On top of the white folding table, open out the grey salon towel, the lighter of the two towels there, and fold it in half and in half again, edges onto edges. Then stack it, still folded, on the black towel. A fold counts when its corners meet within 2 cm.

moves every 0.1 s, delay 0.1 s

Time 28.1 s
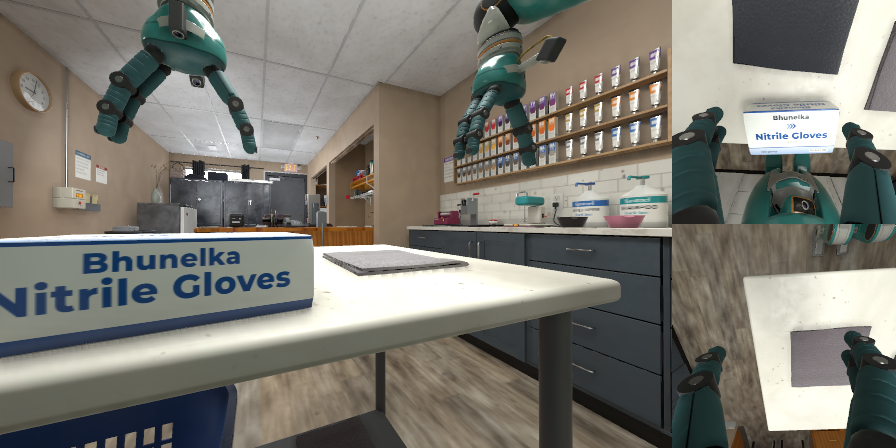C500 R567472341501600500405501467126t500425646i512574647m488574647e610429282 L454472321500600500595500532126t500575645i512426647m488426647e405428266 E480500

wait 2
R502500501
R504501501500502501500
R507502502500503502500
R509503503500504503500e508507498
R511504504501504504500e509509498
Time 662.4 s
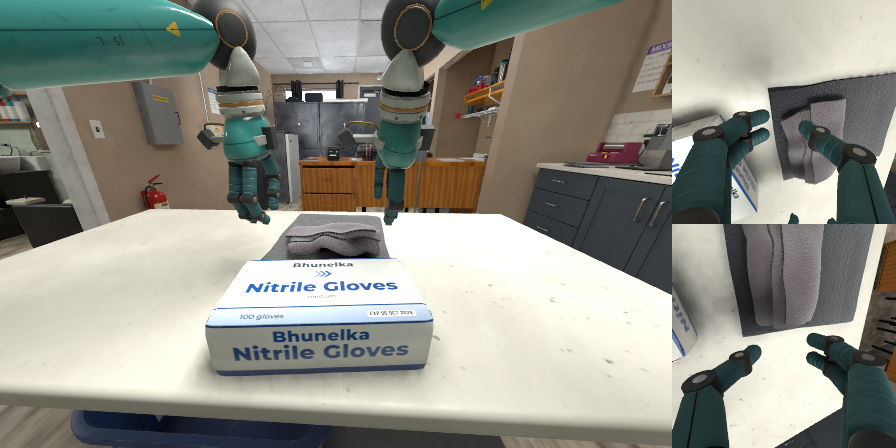C520 R522526344503591541505459591050t500466645i512533646m488533646e582462281 L469528344505598519526481595032t500525646i512476646m488476646e410485285 E503520

R510503499502500500500 L525519505501488500500
R506502500 L518514504501491500500
R504501500 L512510503500494500500
L507505501
hold
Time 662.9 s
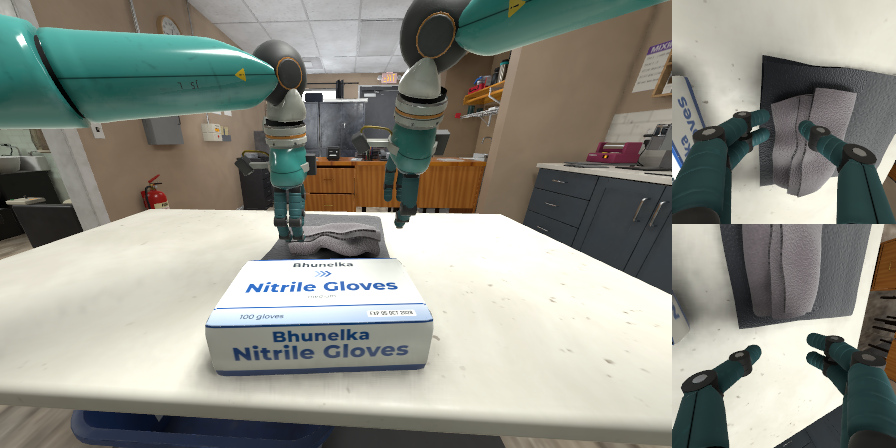C520 R527528344502590543505457590050t500466645i512533646m488533646e587462280 L482538347501598519505481598032t500525646i512476646m488476646e423490289 E503520

R500500500 L500500500
hold
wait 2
L498505499498500500500t500498500i500501500m500501500
L497511499496500500500t500493498i500505499m500505499
L497514500495500500500t500497500i500502500m500502500
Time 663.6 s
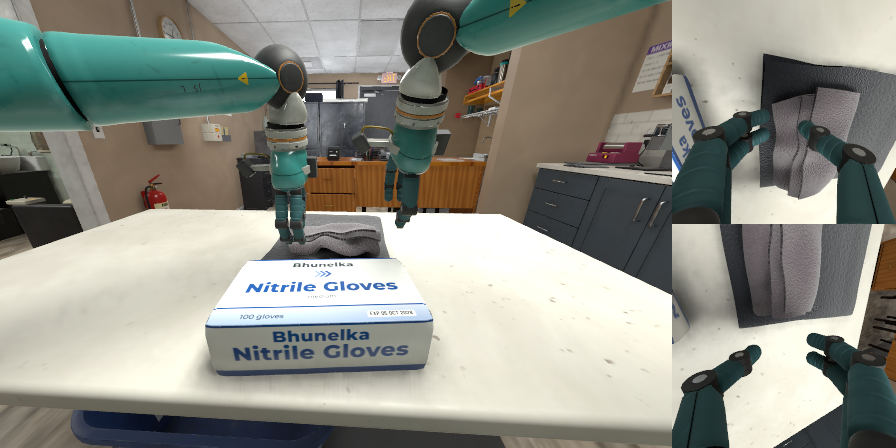C520 R527528344502590543505457590050t500466645i512533646m488533646e587462280 L482539346501598518506482598030t500524645i512477646m488477646e424490289 E503520

L497513500495500500500t500492498i500506499m500506499
Lt500499500i500501500m500501500
L500502499t500502501i500500501m500499501
Li500498501m500498501
hold
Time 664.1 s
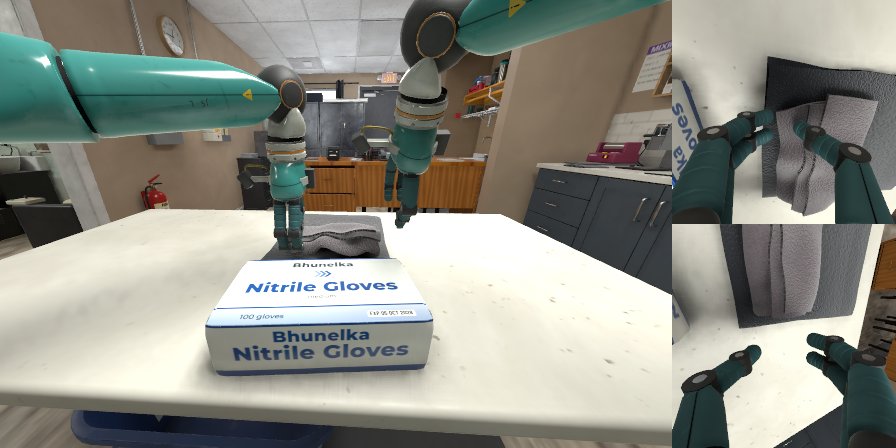C520 R527528344502590543505457590050t500466645i512533646m488533646e587462280 L481544346501599512506488599023t500520645i512480646m488480646e425492288 E503520

L500501500
L500502501
L500504501
L500505500
L500506500500499501500
L500505501
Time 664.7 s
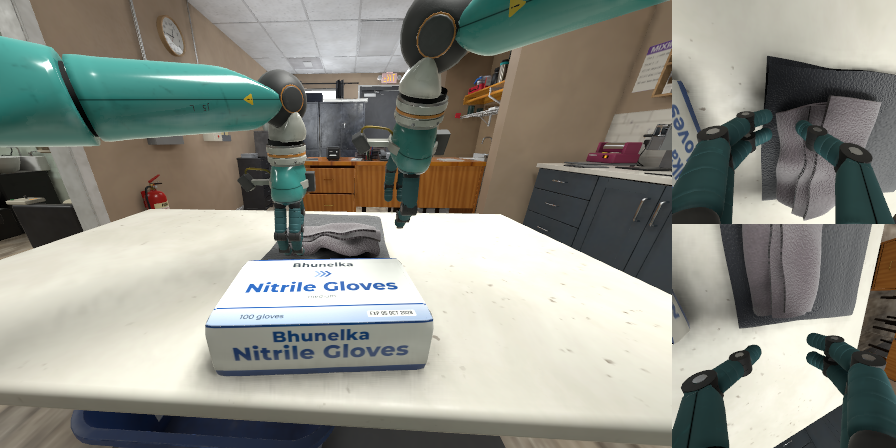C520 R527528344502590543505457590050t500466645i512533646m488533646e587462280 L481545346501599512506488599025t500522646i512479647m488479647e425492288 E503520

L500505501500500500500
L500505500
L500505500
L500503500
L500502500t500501500
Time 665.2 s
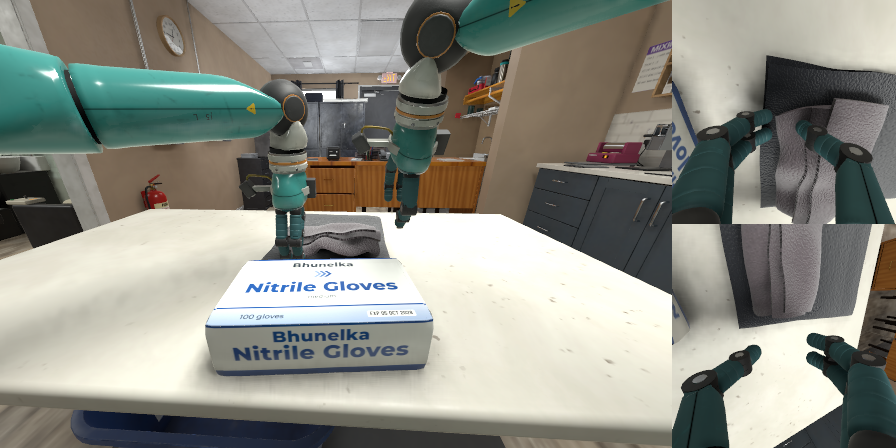C520 R527528344502590543505457590050t500466645i512533646m488533646e587462280 L481548347500599512505488599026t500522646i512479647m488479647e426493288 E503520

hold
hold
L500500500499500500500t500495500i500505500m500505500
L500500501
Lt500495500i500506500m500506500
L500501501t500494500i500506500m500506500
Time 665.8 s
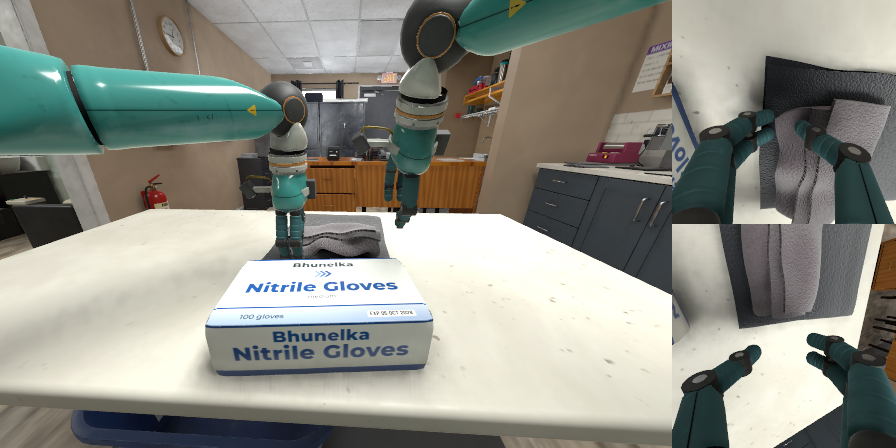C520 R527528344502590543505457590050t500466645i512533646m488533646e587462280 L481548347500599512505488599021t500520646i512482647m488482647e426493288 E503520

L500501501t500494500i500506500m500506500
Lt500494500i500506500m500506500
L500500501t500493499i500506499m500507499
Lt500493499i500506500m500508499
L501501501t500493499i500505500m500508499
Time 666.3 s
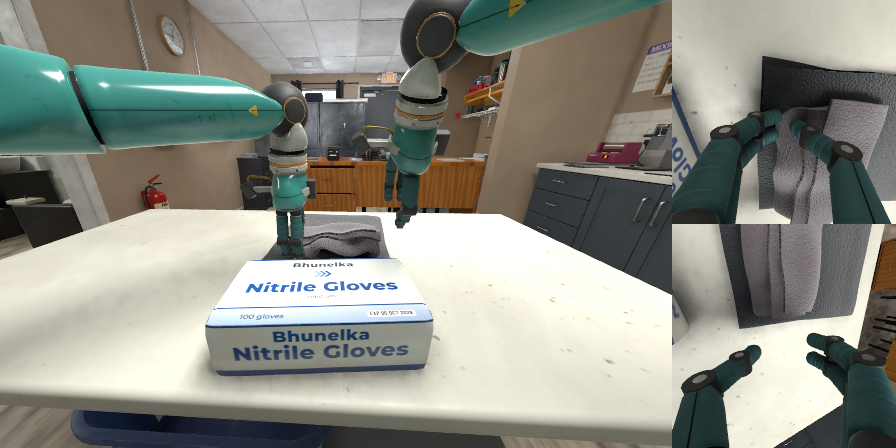C520 R527528344502590543505457590050t500466645i512533646m488533646e587462280 L481548347500599511505488599008t500514646i512490647m488487648e427493288 E503520

Lt500496499i500505500m500508499
Lt500499499i500506500m500504498
Lt500497499i500501500m500506498
Lt500492497i500503498m500509496
Lt500488495i500506496m500511495
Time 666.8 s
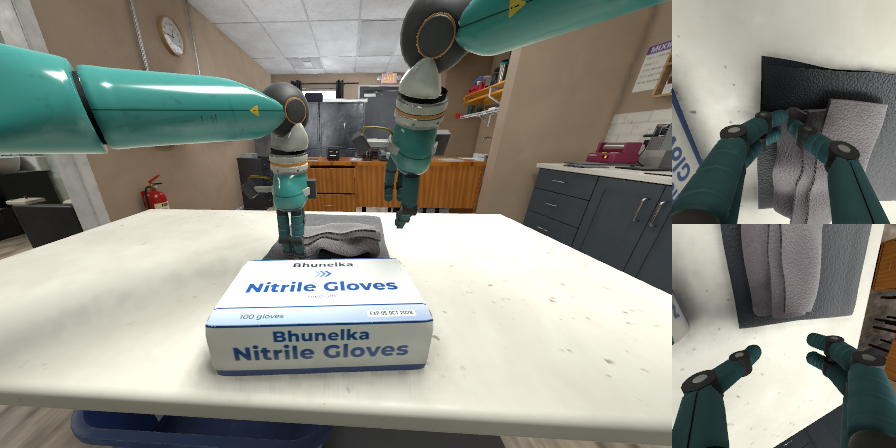C520 R527528344502590543505457590050t500466645i512533646m488533646e587462280 L481548347500599511505489599002t500512646i512496647m488490648e427493288 E503520

Lt500487494i500507496m500512495
hold
hold
hold
hold
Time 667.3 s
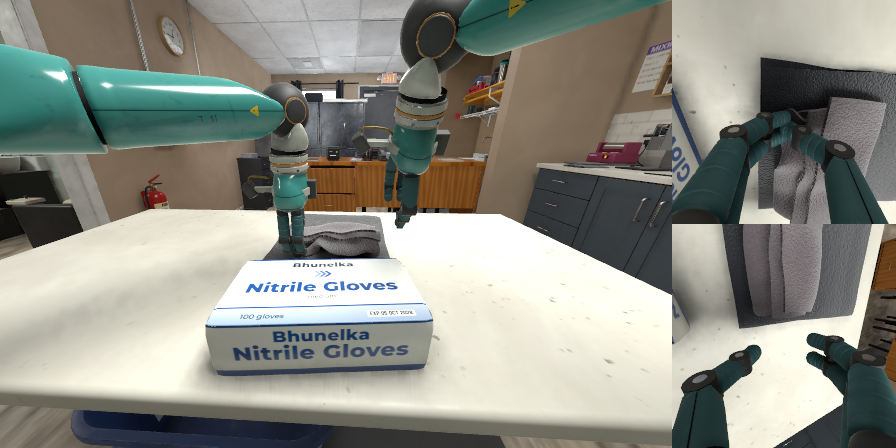C520 R527528344502590543505457590050t500466645i512533646m488533646e587462280 L481548347500599511505489599000t500504643i512499645m488498645e427493288 E503520

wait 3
L498500500
L497499500
L496499500
L495500500
L495500500
L495500500
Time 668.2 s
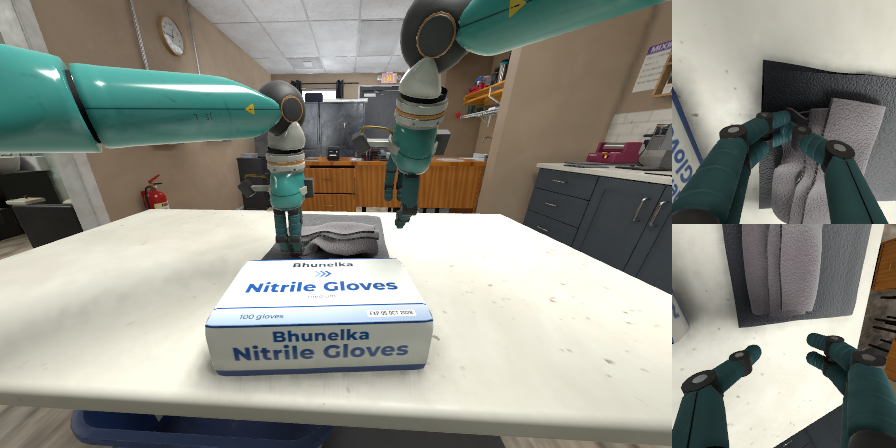C520 R527528344502590543505457590050t500466645i512533646m488533646e587462280 L479548347500599511505489599000t500504643i512499645m488499645e426493288 E503520

L495500500
L496501499500501500500
L498501499
hold
hold
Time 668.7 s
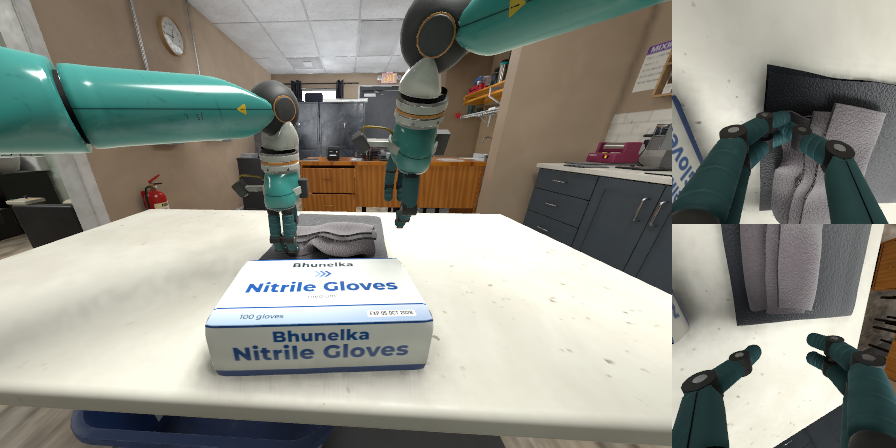C520 R527528344502590543505457590050t500466645i512533646m488533646e587462280 L477548347501599512506488599000t500504643i512499645m488499645e424493288 E503520

L499498500500499500500
L499496500
L498497500
L497499500501500500500
L495500499i500505498
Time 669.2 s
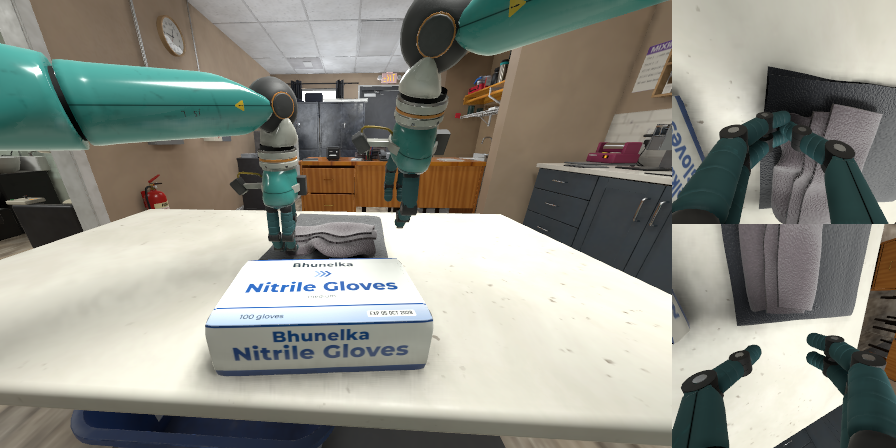C520 R527528344502590543505457590050t500466645i512533646m488533646e587462280 L477547347500599512505488599000t500504643i512499645m488499645e423493288 E503520

L495500499
L496500499
L496500499
hold
hold
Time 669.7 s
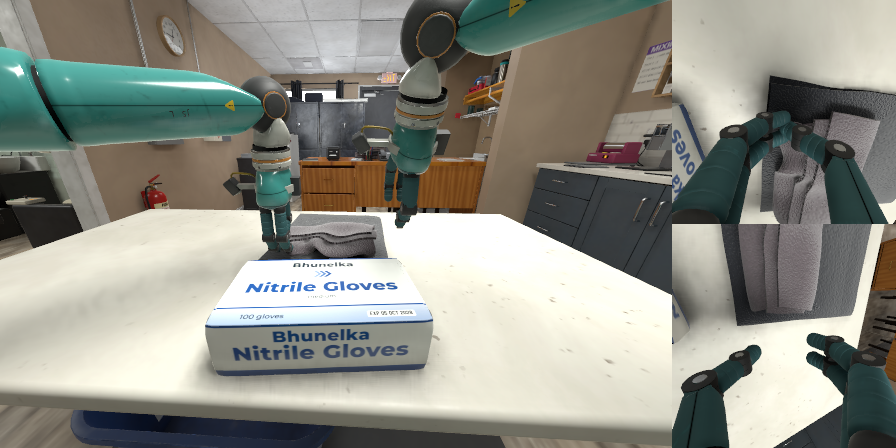C520 R527528344502590543505457590050t500466645i512533646m488533646e587462280 L474547347500599513505487599000t500504643i512499645m488499645e420493287 E503520

hold
L496491501499500500500t500497499i500501499m500500499
L490483503500500500500t500512502i500486502m500485502
L481481506503500499500t500525503i500473502m500473502
L474484507506500499500t500530502i500468501m500468502
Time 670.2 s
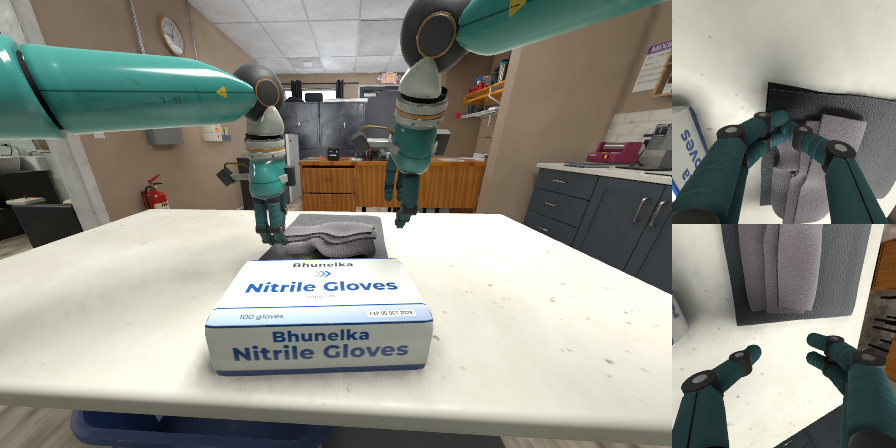C520 R527528344502590543505457590050t500466645i512533646m488533646e587462280 L471542347501599513505487599000t500509644i512493646m488493646e419491287 E503520

L473488507507500500500t500525500i500474500m500474500
L478492507506500500500
L484495505504500500500t500507500
L488497503503500500500
L493499502m500499500
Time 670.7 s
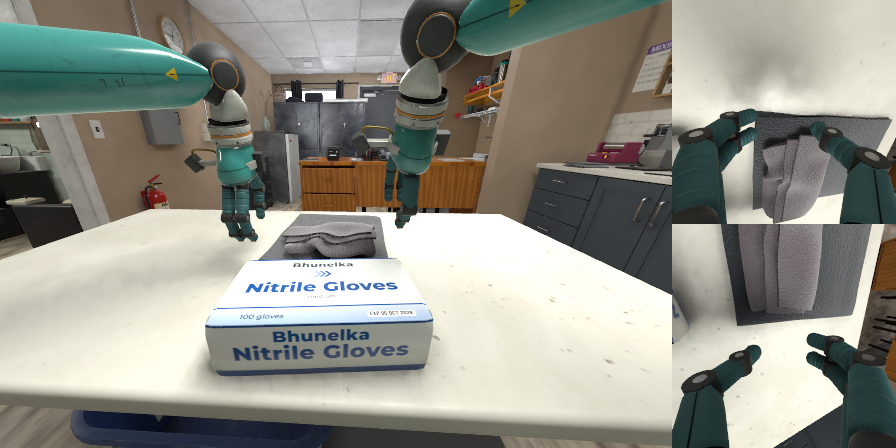C520 R527528344502590543505457590050t500466645i512533646m488533646e587462280 L459537351501597523505477597059t500539645i512463647m488462646e408489284 E503520

hold
hold
hold
R492501501501500500500t500491500i500509500m500509500 L493500501
R483502502502500500500t500489500i500511500m500511500 L484499502
R475502503502500500500 L476499503501500500500
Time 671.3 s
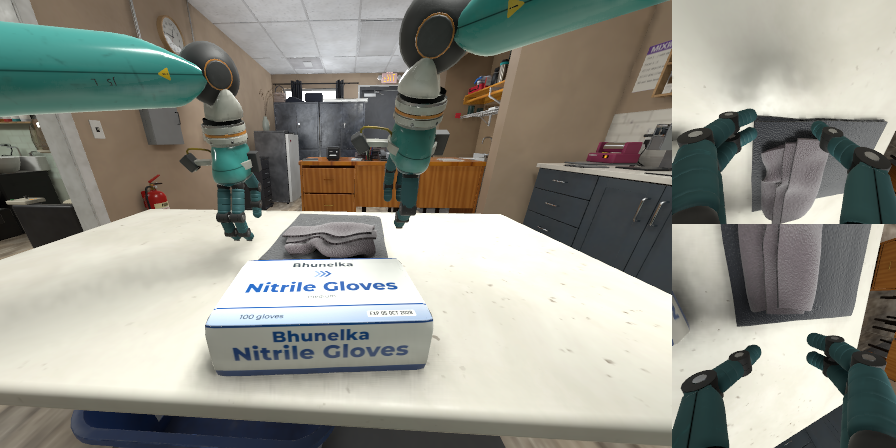C520 R525528344502590544505456590053t500464645i512534646m488534646e586462280 L457536352501597524505476597060t500539646i512462647m488462646e406488283 E503520

R470502504502500500500 L473498503
R468503504503501500500 L472498503
R468504503503500500500 L472499503
R469505503503500500500 L474499504
R470507503503500500500 L476499504
